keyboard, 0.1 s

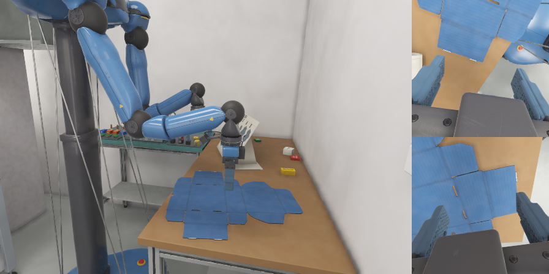R 86 340 757, 0 100 0, -8 0 -100, 94. L -23 305 1169, 7 99 -14, -99 5 -13, 94. Base. Camera 507, 1 25 97, 100 -3 0

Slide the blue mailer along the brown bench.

R> a1 w7 B 1 -7 0.0
